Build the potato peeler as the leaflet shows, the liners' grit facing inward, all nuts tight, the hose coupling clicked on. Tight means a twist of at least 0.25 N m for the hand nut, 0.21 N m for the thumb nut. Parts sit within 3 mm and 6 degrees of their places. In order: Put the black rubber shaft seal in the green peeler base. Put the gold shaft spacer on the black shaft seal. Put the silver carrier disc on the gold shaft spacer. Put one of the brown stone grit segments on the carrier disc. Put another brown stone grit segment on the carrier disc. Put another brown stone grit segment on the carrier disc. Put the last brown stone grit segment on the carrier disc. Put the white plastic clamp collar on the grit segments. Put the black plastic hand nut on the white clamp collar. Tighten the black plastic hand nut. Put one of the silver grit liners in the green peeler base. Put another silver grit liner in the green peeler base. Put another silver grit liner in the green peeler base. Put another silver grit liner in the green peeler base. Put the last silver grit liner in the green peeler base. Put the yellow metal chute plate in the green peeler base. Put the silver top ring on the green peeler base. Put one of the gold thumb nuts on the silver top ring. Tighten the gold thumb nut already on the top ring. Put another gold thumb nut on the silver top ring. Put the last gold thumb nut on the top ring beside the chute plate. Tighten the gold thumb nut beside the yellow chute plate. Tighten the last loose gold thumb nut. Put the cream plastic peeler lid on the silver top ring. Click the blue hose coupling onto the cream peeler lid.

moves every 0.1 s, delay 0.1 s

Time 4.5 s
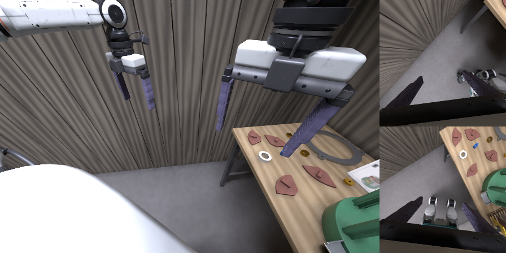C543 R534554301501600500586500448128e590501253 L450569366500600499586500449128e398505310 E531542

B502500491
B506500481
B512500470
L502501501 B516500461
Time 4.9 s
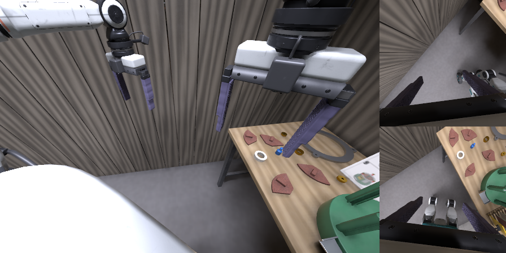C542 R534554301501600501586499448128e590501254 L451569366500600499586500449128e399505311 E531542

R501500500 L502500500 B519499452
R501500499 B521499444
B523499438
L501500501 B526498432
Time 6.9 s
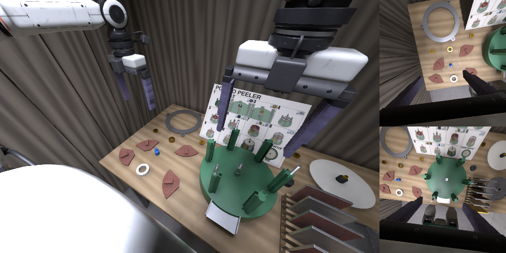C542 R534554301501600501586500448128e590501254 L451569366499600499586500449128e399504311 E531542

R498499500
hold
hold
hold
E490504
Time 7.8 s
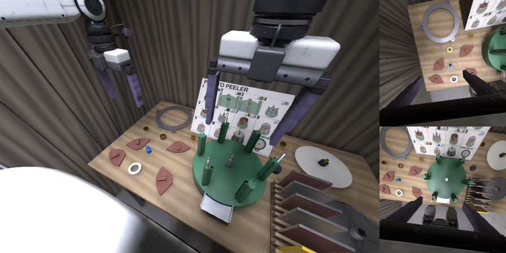C546 R522553307501600501593500464128e585500270 L428567356500600499593500464128e387504292 E521546

E403539
E431528
hold
hold
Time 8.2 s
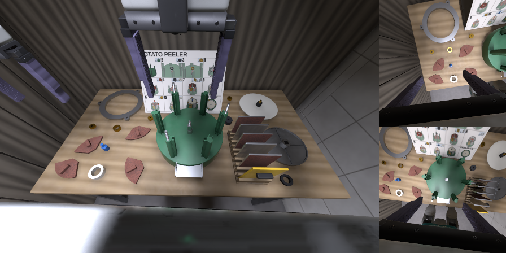C555 R493550311500600501600500502128e566498301 L388565321500600499600500502128e374501246 E499555

hold
hold
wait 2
R501500500500500500460
R505501499500501500460
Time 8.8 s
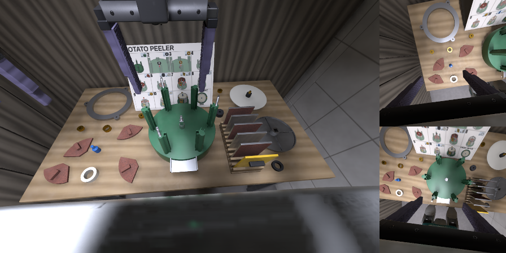C556 R491550311500600501600500505128e564498303 L386565317500600499600500505128e373501243 E497556

R511503498500503500460
R519505497500505500460
R526508495500506500467
R534510493500508500500
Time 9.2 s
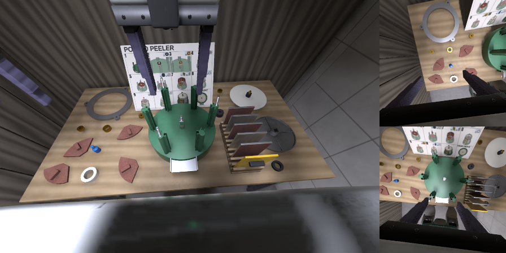C556 R497552310500600502600500500088e572499303 L386565317500600499600500505128e373501243 E497556

R540511492499510500500
R545513492499511500500e544507490
R547514492499511499500e546508486
R548514491500511499500e546510483
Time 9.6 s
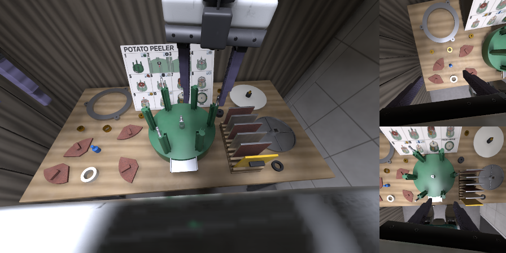C556 R515557306500600501599500484068e592502298 L386565317500600499600500505128e373501242 E497556

R548513490500511499500e546512480
R548513491499511499500e544514477
R548514492499511499500e542516474
R548514492499511499500e541518471
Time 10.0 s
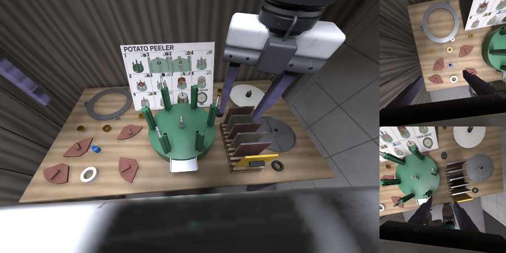C556 R536563302500600501595500468068e612508288 L386565317500600499600500505128e373501243 E497556

R547514492500512500500e539520467
R547515493500512500500e536521464
R547515492499511499500e532523461
R548514491499511499500e528524458
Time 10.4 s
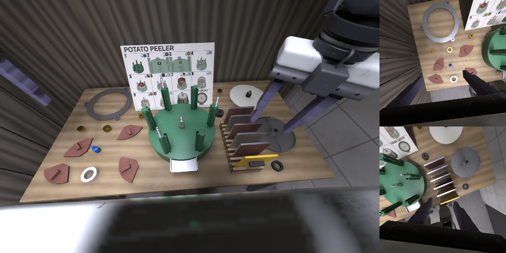C556 R556570299500600501588501452068e628519272 L385565317500600499600500505128e373502243 E497556

R547514491500511499500
R545517491500512499500
R543522492500513499500
R537529493500515499500
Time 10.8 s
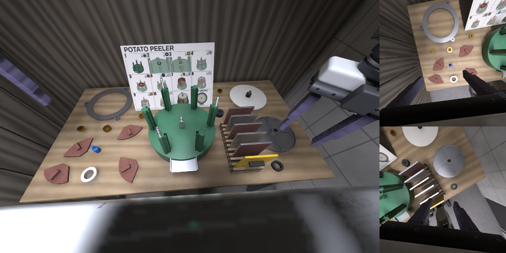C556 R576577295500600501577500437068e638530251 L385565317500600499600500505128e373501243 E497556

R531535494500516499500
R523541495500515499500
R517545497500513499500
R511545499500509499500
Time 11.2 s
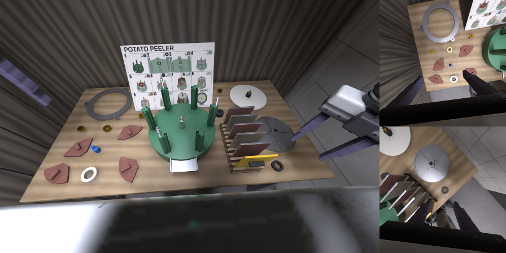C556 R589594293501600500561500421068e640536237 L386565317500600499600500505128e373501243 E497556

R506543500500505500500
R502538500
R500531501
R499525501
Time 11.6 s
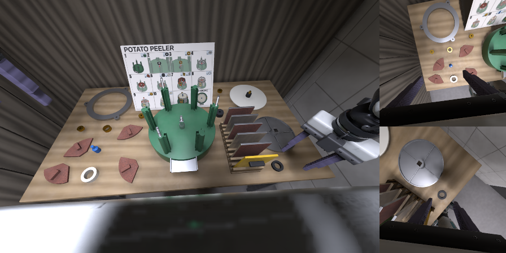C556 R591612293501600499556499417068e640537236 L386565317500600499600500505128e373501243 E497556

R500520500
R500514500
R499509501
hold
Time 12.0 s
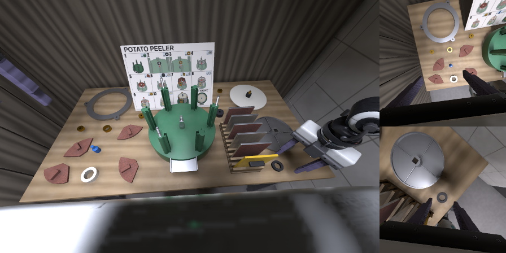C556 R591620293501600500556499417068e640537238 L386565317500600499600500505128e373501243 E497556

R500501500
hold
hold
R500505500
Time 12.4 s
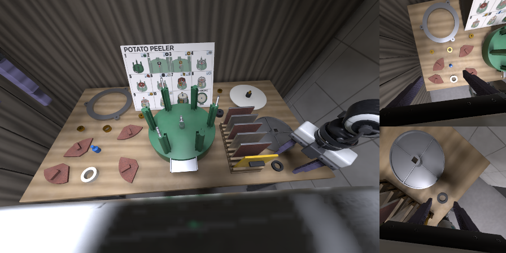C556 R591621293501600500556499417068e640537238 L386565317500600499600500505128e373501243 E497556

R500510500
R500517501
R500522501
R500521501
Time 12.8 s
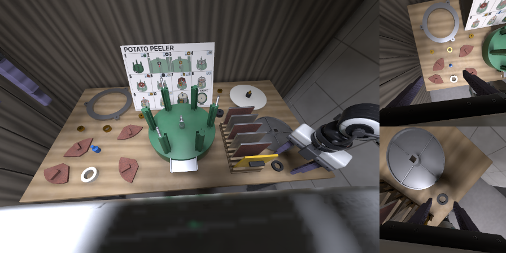C556 R591626293501600500556499417068e640537241 L386565317500600499600500505128e373501243 E497556

R500517500
R500512500
R500508500
R500504500
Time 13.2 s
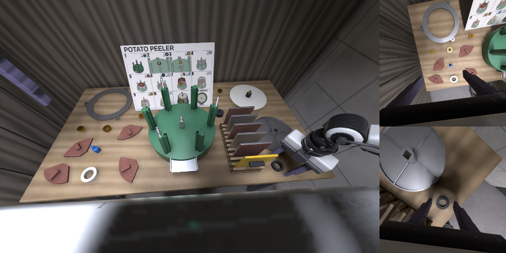C556 R591633294501600500556499417068e639537243 L386565317500600499600500505128e373501243 E497556

R500501500
hold
hold
R500500500501500499460
R500500500501500499460
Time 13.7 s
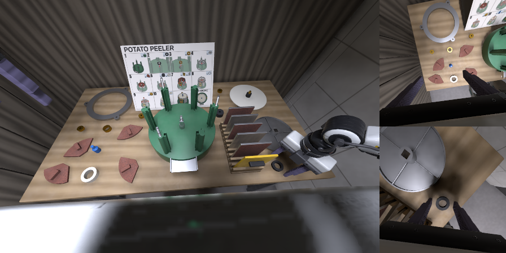C556 R591634293501600500556499417068e639537243 L386565317500600499600500505128e373501243 E497556

R500500500500500500460
hold
R500500500500500500460
R500500500500500500460
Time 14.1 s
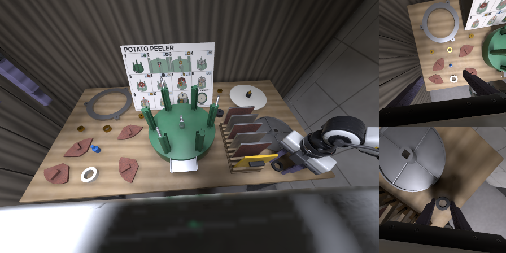C556 R591634293502600501556500417041e639537243 L386565317500600499600500505128e373501243 E497556

R500500500
hold
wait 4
R500494500
R500487500
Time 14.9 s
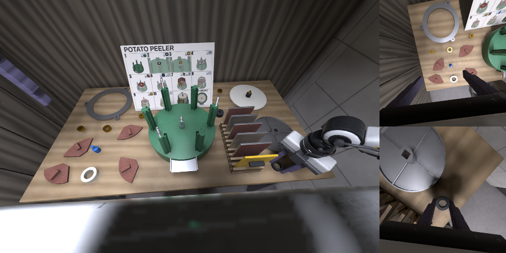C556 R591634293502600500556500417041e639537242 L386565317500600499600500505128e373501243 E497556

R500480500500499500500
R499473500500498500500
R500464501500498500500
R499457501499498500500
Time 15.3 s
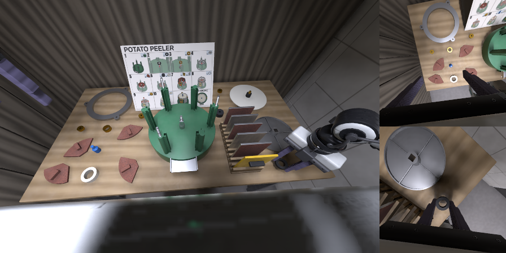C556 R591623294501600501557500418041e640536238 L386565317500600499600500505128e373501243 E497556

R499452501499498500500
R499450502499497500500
R497450502499497500500
R493452502499496500500
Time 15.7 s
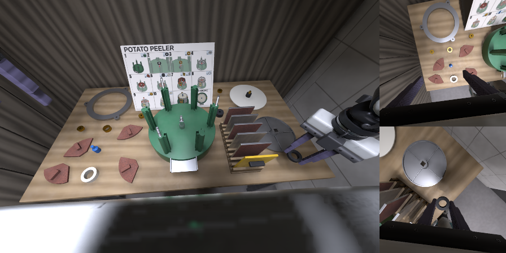C556 R590602294501600501560500420041e640535237 L386565317500600499600500505128e373501243 E497556

R484455505500494500500
R475458509500492500500
R467467512499490499500
R460476515499488500500e486480552
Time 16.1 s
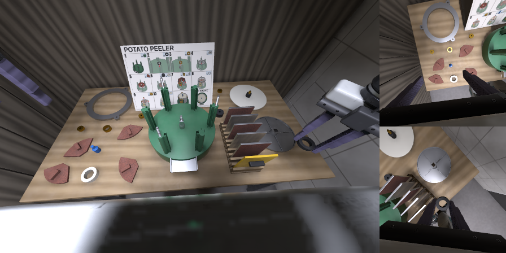C556 R582583297501600501568500427041e638532252 L386565317500600499600500505128e373501243 E497556

R455483517500487500500
R453488518500487500500
R452492518500487501500
R453492518500487501500
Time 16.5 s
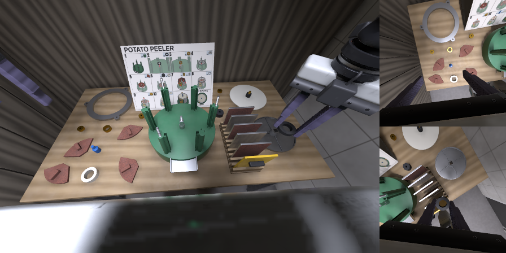C556 R563576304502600501581498441041e627523276 L386565317500600499600500505128e373501243 E497556

R453492517500487501500e467485540
R453492517501487501500
R454492517501487501500
R455492517500487501500
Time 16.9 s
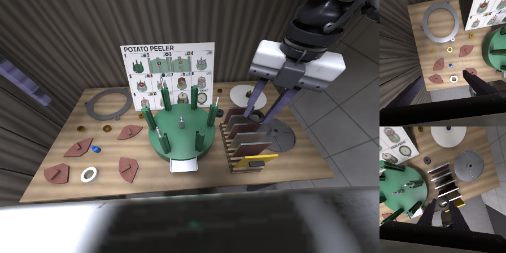C556 R542572311502600501591499459041e611517293 L386565317500600499600500505128e373501243 E497556

R454493517500487501500
R453493517501487501500
R454493517501487500500e456491520
R455493518501487500500e456491516
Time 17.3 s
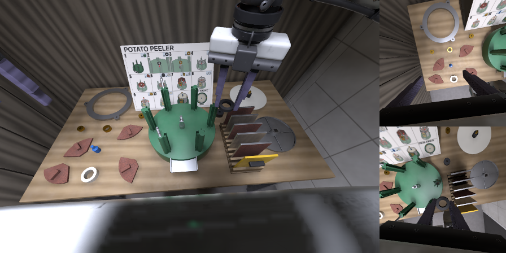C556 R522569319501600501597499478041e591514304 L386565317500600499600500505128e373501243 E497556

R458494517501488501500e459494512
R462496515501489501500
R465500513501490501500
R468506512501491501500
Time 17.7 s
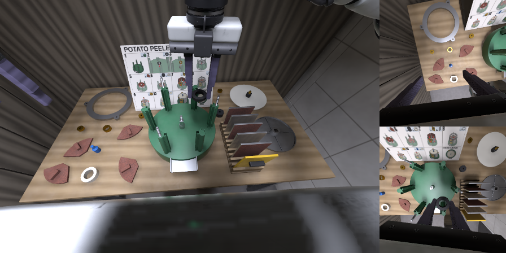C556 R504567325501600501600499496041e574513308 L386565317500600499600500505128e373501243 E497556

R474516511501492500500
R480525510500494500500
R488531506
R495534503501499501500
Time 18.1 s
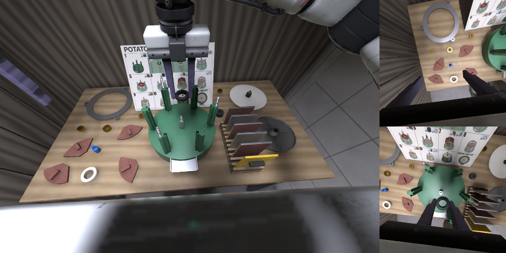C556 R494575330501600501600499506041e565518311 L386565317500600499600500505128e373501243 E497556

R499533500
R500531499
R500527499500500500500
R500521499
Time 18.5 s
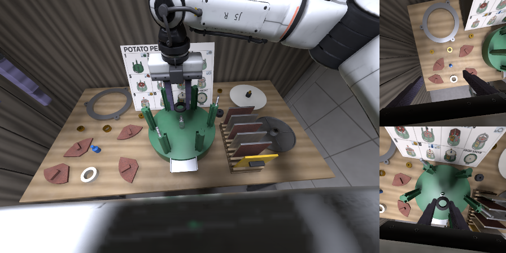C556 R493589330501600502600499507041e566525312 L386565317500600499600500505128e373501243 E497556

R500515500
R500510500
hold
hold
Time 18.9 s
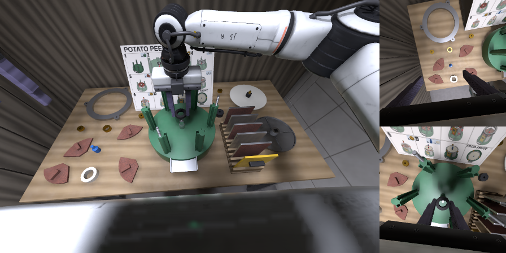C556 R493595330501600502600499507041e566527312 L386565317500600499600500505128e373501242 E497556

hold
R500505500
R500511500
R499518500
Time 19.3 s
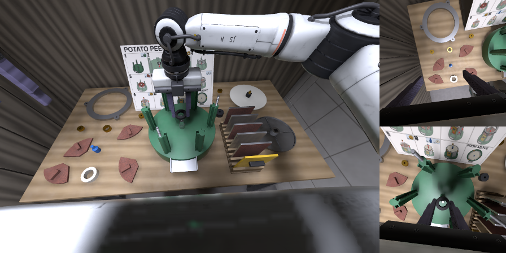C556 R493598330501600502600499507041e566528312 L386565317500600499600500505128e373501243 E497556

R499522500
R500523500
R500523499
R500520500
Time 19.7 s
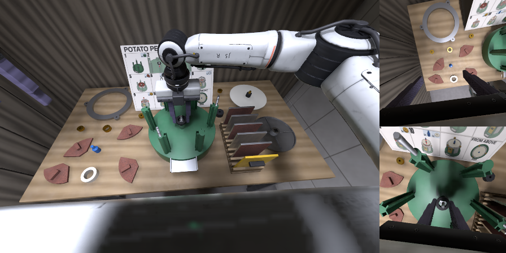C556 R493607330501600502600499507041e566533312 L386565317500600499600500505128e373501243 E497556

R500516500
R501514500
R501514500
R500511500
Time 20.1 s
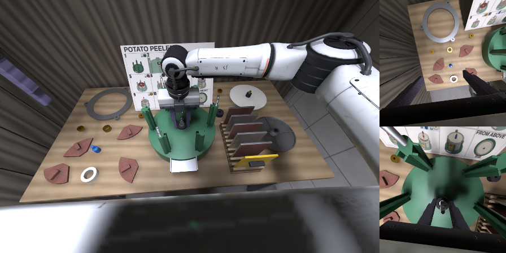C556 R493614330501600501600499507041e565537312 L386565317500600499600500505128e373501243 E497556

R500507500
R500503501
hold
hold
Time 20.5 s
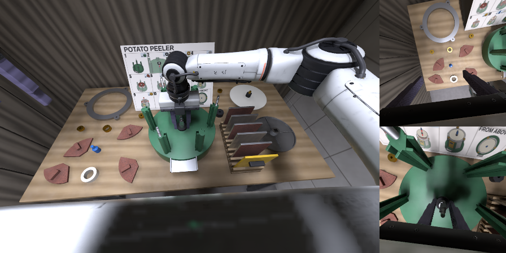C556 R493616330501600501600499507041e565538313 L386565317500600499600500505128e373501243 E497556

R500501500500500500518
hold
hold
R500500500
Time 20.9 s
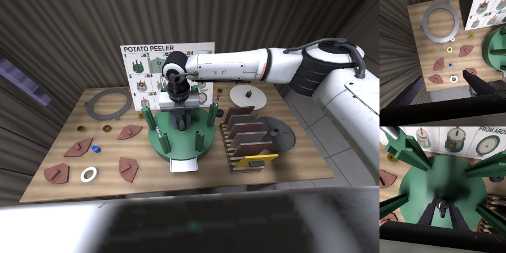C556 R493616330501600501600499507053e565538312 L386565317500600499600500505128e373501243 E497556

hold
hold
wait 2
R500494500
R500488501
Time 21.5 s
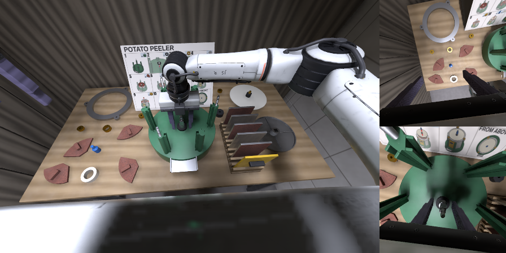C556 R493615330501600501600499507059e565537312 L386565317500600499600500505128e373501243 E497556

R500480501
R499472501
R499464501
R500458501
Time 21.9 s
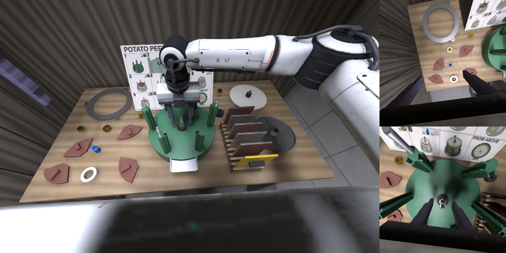C556 R493603330501600502600499507059e566532312 L386565317500600499600500505128e373501243 E497556

R500453500e499473498
R500452499
R500454499
R503458499
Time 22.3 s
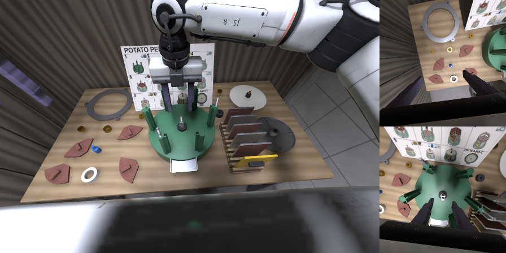C556 R493581330500600502600499507059e566521311 L385566317500600499600500505128e373501243 E497556

R509462501
R516466502
R526474502
R534483501
